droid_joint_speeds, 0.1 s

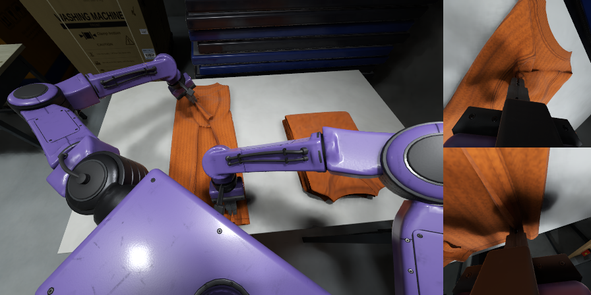R joints 113 -18 65 103 -25 -87 90, 200 61 23, -23 -38 -89, 62 -77 17, 3. L joints 102 90 67 103 -71 -67 96, 501 467 40, 36 -12 -92, 84 -40 38, 3. Torso joints 685. Base. Head 34 60. Camera 105 38 584, 41 28 -87, 56 -83 0

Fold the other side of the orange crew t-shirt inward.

[0.00, 0.00, 0.00, 0.00, 0.00, 0.00, 0.00, 1.00, 0.00, 0.00, 0.00, 0.00, 0.00, 0.00, 0.00, 1.00, 0.000, 0.000, 0.000, 0.00, 0.00, 0.00]
